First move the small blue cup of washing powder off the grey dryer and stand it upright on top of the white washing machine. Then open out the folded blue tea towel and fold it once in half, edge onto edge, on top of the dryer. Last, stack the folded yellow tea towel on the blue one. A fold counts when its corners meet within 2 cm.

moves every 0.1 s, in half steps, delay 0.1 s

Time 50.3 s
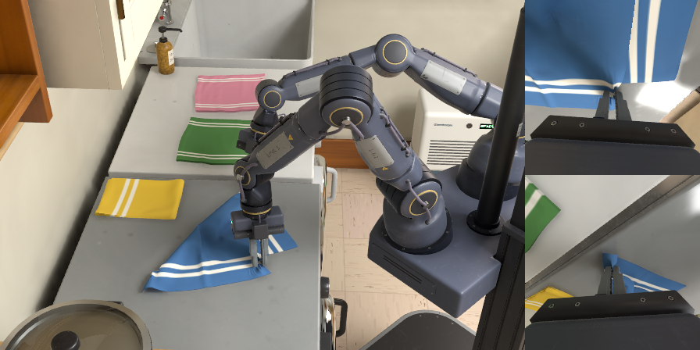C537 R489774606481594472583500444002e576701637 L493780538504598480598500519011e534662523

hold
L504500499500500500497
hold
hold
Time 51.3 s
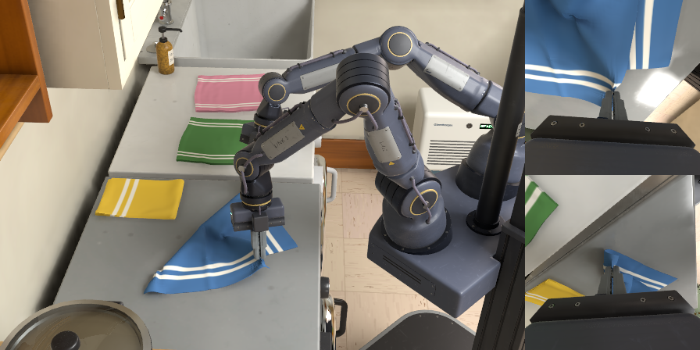C537 R494764602480594472583501444002e580693637 L494766533503598480598500518003e547655527

R548410460498494500500 L510396455498516500500
R553408455496490501500 L509400451498524499500
R555408454496490501500 L510406448498526499500
R555408452496490501500 L510408446496526499500
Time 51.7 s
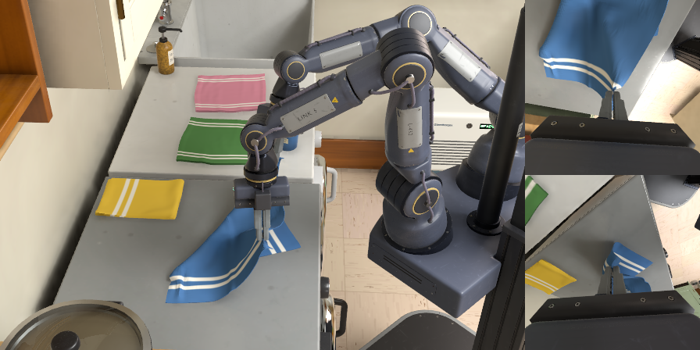C537 R503748594481593470585500448002e586683637 L495747525501598479600500506003e561650534

R556406452496490501500 L510406446496528501500e553492535
R557408456496490501500 L510408448496528501500
R559404453495490503500 L510406446496528501500
R556406452497490503500 L510408446498528499500
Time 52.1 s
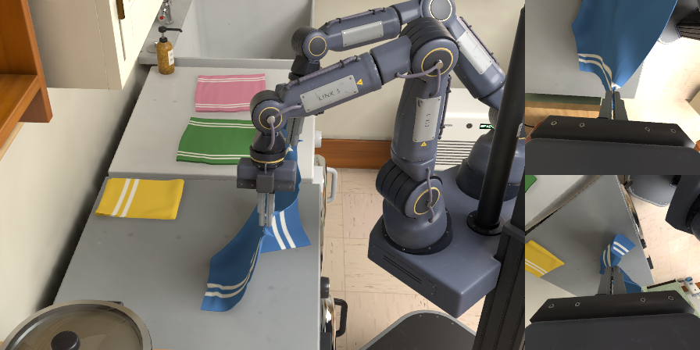C537 R515726583482592465589500455002e598670635 L497726513495597477599501484003e574648542

R555408452496490501500 L510408448498528499500
R553416455496490501500 L509414451496526501500
R536450469496492501500 L499450461496522501500
R512490483498494500500 L484490477498516500500
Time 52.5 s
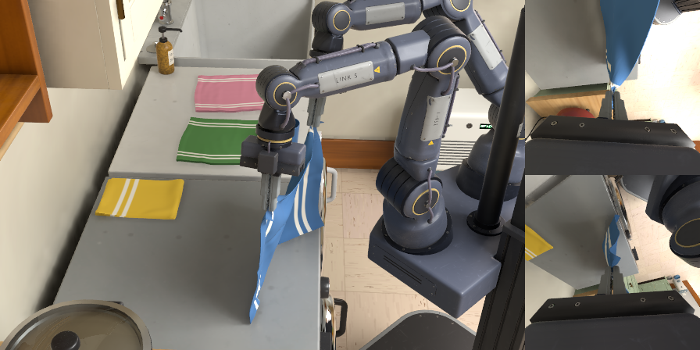C537 R525711575483591462592500460002e603665633 L499710504491597476595501468003e578648542

R474530502498496500500 L457530502
R441554520 L435554521498504500500
R420566535 L421566533
R418564536499500502500 L418564536
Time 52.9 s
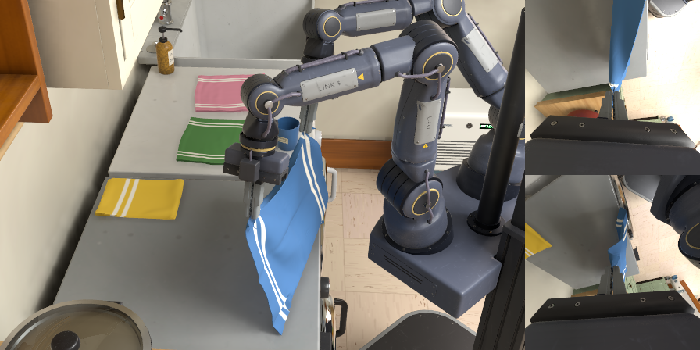C537 R515719577484591461593500462002e596671632 L486719505490596476593500462003e567649536

R422566535497504507500 L420564535
R427566531496508511500 L426564534
R431566531495510514500 L431566531
R431568531495510514500 L431568531
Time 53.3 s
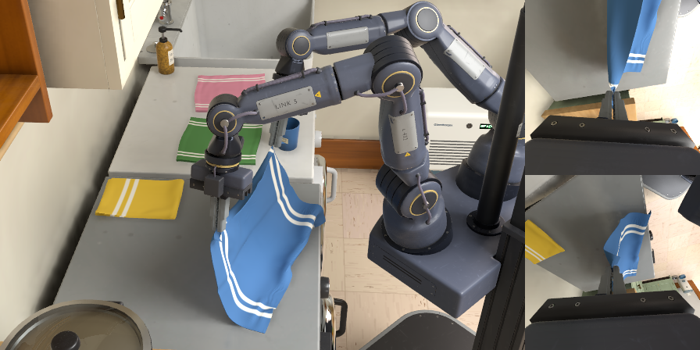C537 R501731583478589460591504459002e588679633 L471731511490596476593500462003e555652530

R431568531495510514500 L433566528
R431570531495510514500 L431568531
R431568529495508514500 L431568529
R433566528495508514500 L433566528e419554486
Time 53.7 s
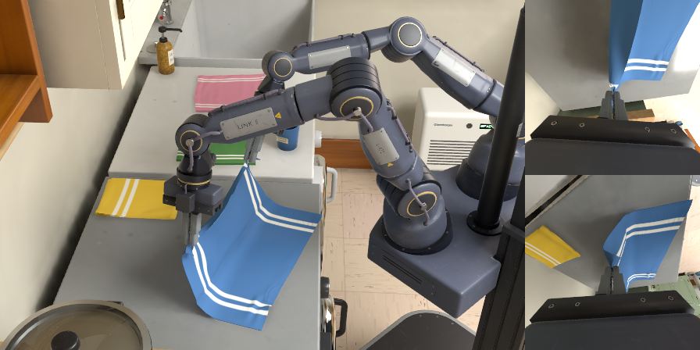C537 R484748590467584458587510452002e579693635 L455748518490597476593500462003e533662525

R433566528495510514500 L435566528
R433566528495510514500 L435568528
R435568528497510513500 L433568528
R438566527497510513500 L437566527
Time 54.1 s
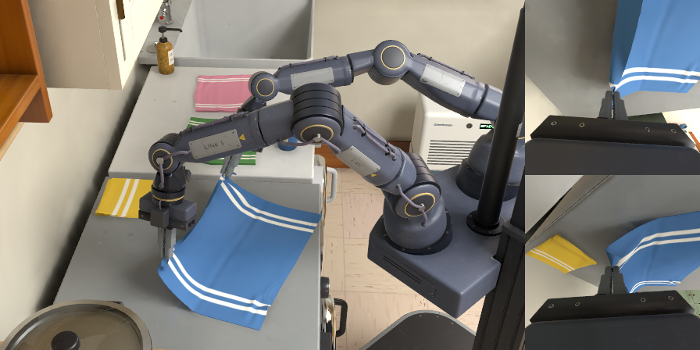C537 R471761595458580457584515447002e574704634 L442761523490597476593500462003e521672524

R452558522501512512500 L452558522
R465548516505514511500 L466548514
R474544512507516513500 L472544513
R478540509507514513532 L478540509500500500531
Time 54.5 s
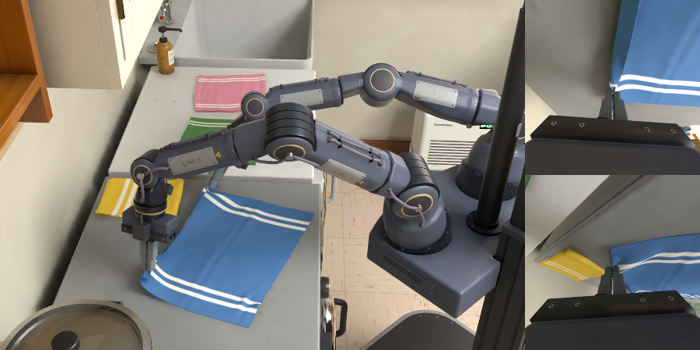C537 R461773600448577462577523440002e569717630 L432773528490596476593500462003e509683526

R487526507506510509500 L487526505
R497508503 L497508503
hold
hold
